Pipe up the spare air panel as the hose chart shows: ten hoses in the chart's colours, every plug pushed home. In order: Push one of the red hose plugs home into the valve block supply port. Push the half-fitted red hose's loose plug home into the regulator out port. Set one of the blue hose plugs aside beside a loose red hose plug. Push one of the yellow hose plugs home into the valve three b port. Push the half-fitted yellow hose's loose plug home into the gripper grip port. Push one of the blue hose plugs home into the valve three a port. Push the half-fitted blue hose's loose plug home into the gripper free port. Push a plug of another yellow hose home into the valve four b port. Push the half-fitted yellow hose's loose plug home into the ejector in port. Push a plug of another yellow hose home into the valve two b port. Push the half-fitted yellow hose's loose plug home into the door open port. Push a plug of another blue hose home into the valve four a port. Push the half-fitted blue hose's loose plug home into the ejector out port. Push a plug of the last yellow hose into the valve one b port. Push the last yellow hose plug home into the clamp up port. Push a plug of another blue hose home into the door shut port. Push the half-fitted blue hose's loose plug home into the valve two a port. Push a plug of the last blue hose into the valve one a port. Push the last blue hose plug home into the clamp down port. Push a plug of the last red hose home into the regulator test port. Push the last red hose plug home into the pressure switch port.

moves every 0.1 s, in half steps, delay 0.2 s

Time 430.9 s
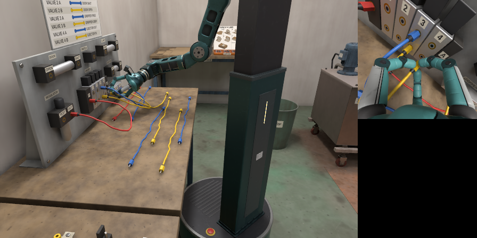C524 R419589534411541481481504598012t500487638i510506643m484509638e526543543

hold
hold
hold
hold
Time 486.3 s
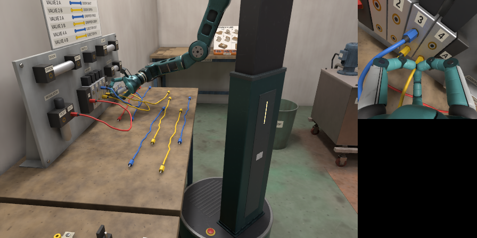C524 R415591534409540487488506599006t500487635i508504633m489506635e523542542

R475494507i497498499m508495496
hold
R475492509
Rm507496496
R476490510m507496497
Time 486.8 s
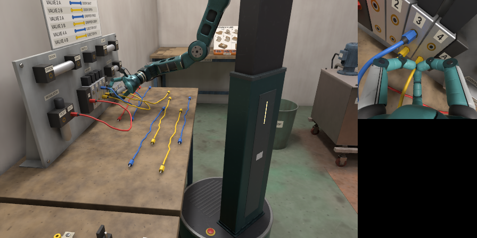C524 R415591534410541487488506599006t500487635i507504633m489506635e523543542

R482490508t500504499i498499500
R491492507
R494494504
Rt500503499i500500501m505497497
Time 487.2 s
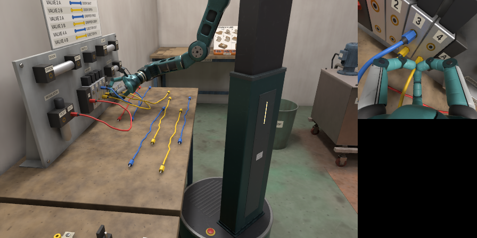C524 R415591534410541487488506599005t500487635i506504633m489506636e523543542

Ri501501501m504498498
Rt500502499i502501501
Rt500502500i502501502m503498499
R494496504t500500499i503502501m501499499
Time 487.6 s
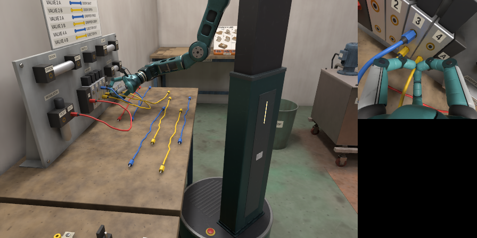C524 R416591535410541487489506599005t500487636i507504634m489506636e524543542

R496496505t500495500i507504502m496502500
R499496502t500490501i512507502m491505500
R504500500t500490501i511507501m490506500
R510502498t500491500
R512502496t500494500
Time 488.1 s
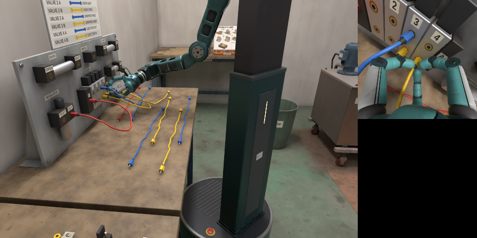C524 R415590535409540488489505599016t500483636i513508636m486508636e525543542

R516498498
R519494501t500497500
R526484504t500498500
R535472510t500499500
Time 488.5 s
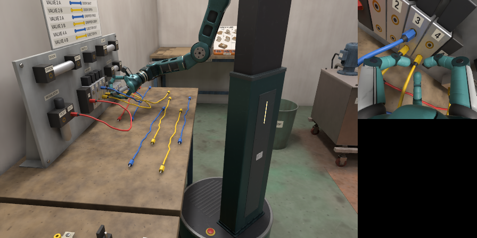C524 R418590535409541488489506599033t500474636i521512636m479512636e527544542

R541474521502504496500
R544484534502512490500t500501500
R544496544501520487500
R542504550502526486500t500502500
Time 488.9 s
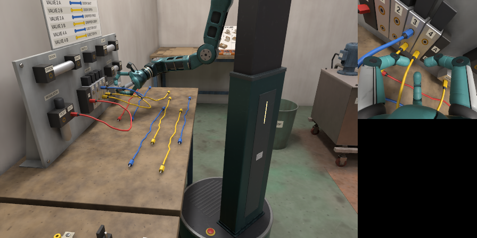C524 R425586538410542489490505599034t500473636i521512636m479512636e535546540

R538508550501528483500
R537510552501530483500
R539512553501530483500t500501500
R539512551502530484500
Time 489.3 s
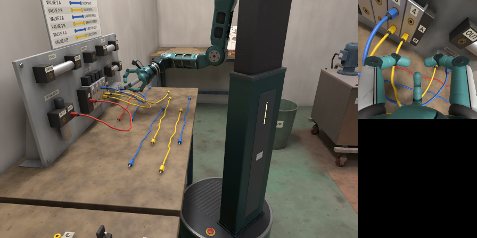C524 R434586548415552505508505600033t500475636i521512636m479512636e544547537

R539514551502532484500
R539516551501532483500
R539516551501530483500
R541514552503530482500
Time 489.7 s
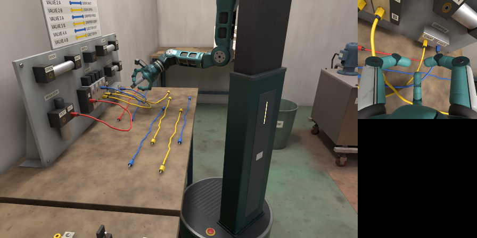C524 R443589561425562524531501595032t500476636i521512636m479512636e550547534

R542514554505532483500
R543514553504532484500
R544514551502532486500
R544514551502532486500
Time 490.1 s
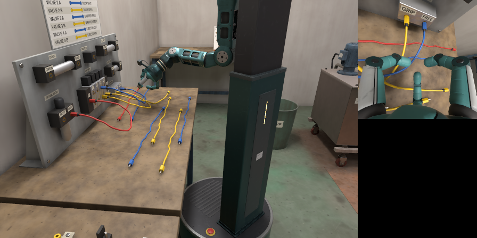C524 R452593573442570540552494585032t500476636i521512636m479512636e553547533

R544514551504532484500
R545512549504532484500
R545512549504532486500
R543512548504532486500
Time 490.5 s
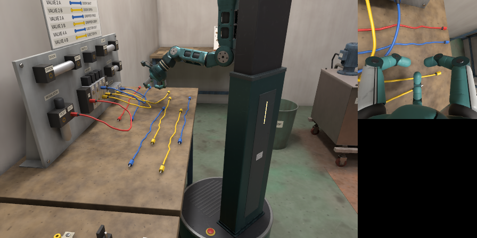C524 R462596584461575553570486570032t500476636i521512636m479512636e554547532

R544514546502532486500
R544516546502532486500
R542516546503530488500
R538520544505528489500
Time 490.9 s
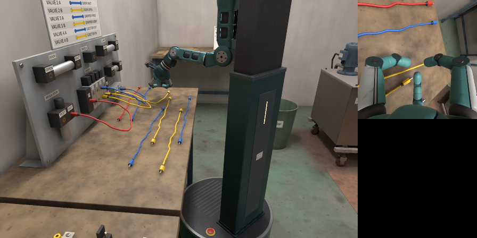C524 R473599595483577562582477552032t500476636i521512636m479512636e552547533

R531524539504522491500
R525528534504516495500
R516528524503510497500
R509522515
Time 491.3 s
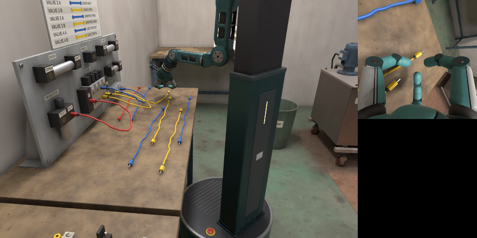C524 R482603605502576565589469533032t500476636i521512636m479512636e549547535

R503512508501502498500
hold
hold
R500502500
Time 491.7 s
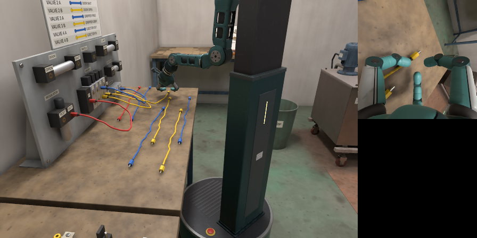C524 R484608609507575566590467528032t500476636i521512636m479512636e547547536

R500506506499502502500
R496512514499504502500
R496520520500506500500
R497528523500508500500
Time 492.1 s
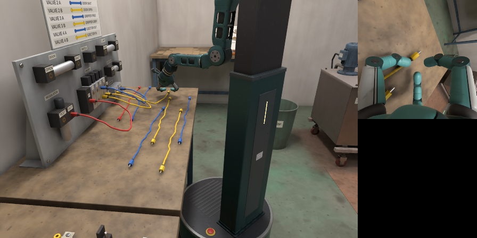C524 R484609610507575566590467528032t500476636i521512636m479512636e547547537

R497528518500506500500
R500524511500504500500
R500518506
R501512503
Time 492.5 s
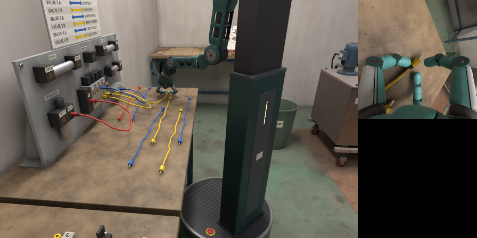C524 R483614614510575565592467523032t500476636i521512636m479512636e543547540

hold
hold
Rt500502501i498499501m502499501
Rt500508501i493496501m506496501
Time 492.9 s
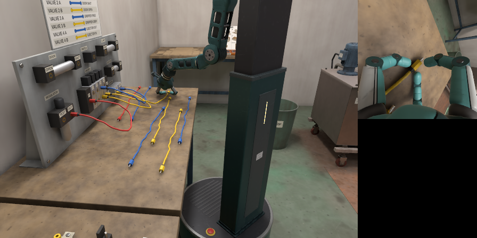C524 R483616615511575565592468523031t500476636i521512636m479512636e541546541

Rt500511500i490494500m510494500
Rt500501499i498499498m502499499
Rt500503497i494496495m506497496
R499506502t500506495i492495493m508495493
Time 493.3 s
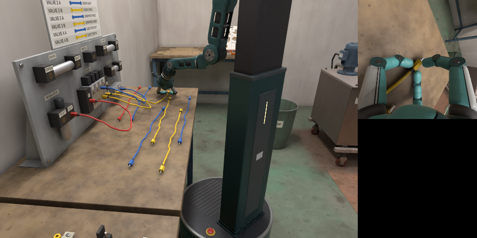C524 R483616615511575565592467523019t500483637i516509637m484509636e541547541

Ri490494494m510494494
Rt500507496m509495495
Rt500508496i496498499m509495495
Ri499500501
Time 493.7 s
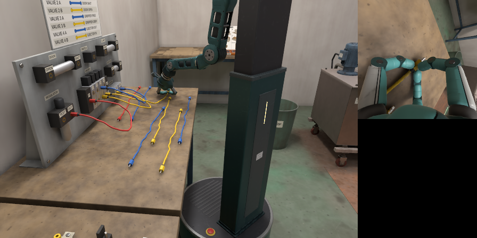C524 R483616615511575565592467523011t500484635i507504631m486508634e541547541

Rt500508495m509494494
hold
hold
hold
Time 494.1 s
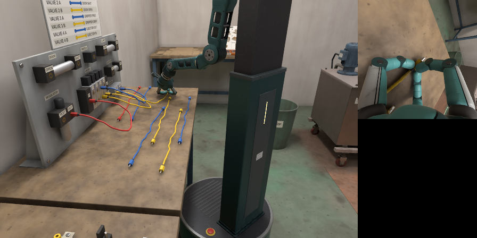C524 R483616615511575565592467523008t500485636i505503630m486508635e541546541

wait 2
R499498502
R499490502
R500480500t500507495i502501503m508494495
R501472498t500506496i504502504m506495496
R501470498m506495495
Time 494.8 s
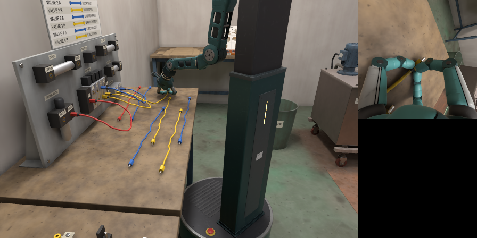C524 R483616615511575565592467523008t500485636i505503630m486508635e542547541

R500476500i502501502m506494495
R500488500t500505496i500500499m506494495
Rm506494495
R500500500m506495495
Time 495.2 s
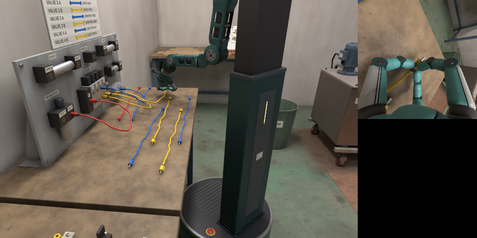C524 R483610615511575565592467523010t500485636i508504633m486508636e543547540

Rm506495495
Ri500500501m506495495
Rm506495495
Rm506495495
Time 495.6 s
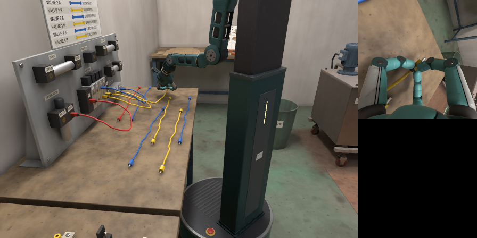C524 R483609615511575565592467523010t500485636i507504632m486508636e543547540

Rm506495495
R500496500m506495495
R497490501500498500500m506495495
R490482498499494502500m506495495
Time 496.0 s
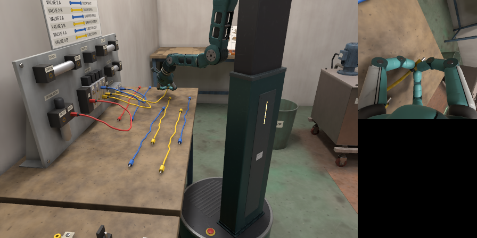C524 R483609615511575565592467523010t500485636i507504632m486508636e543547540

R480474496497486501500m506495495
R470470494497478503500m506494495
R460470492496472505500m506494495
R454472490496468505500m506494495
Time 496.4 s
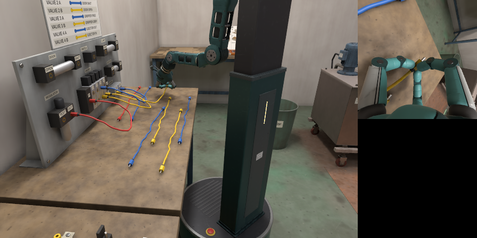C524 R481606614507576565591468528010t500485636i507504632m486508636e543547540

R454472490498466506500i499500500m507494495
R455476488498466506500m506494495
R455476488498466506500m506494495
R455476488497466507500t500506496i499500499m507494494
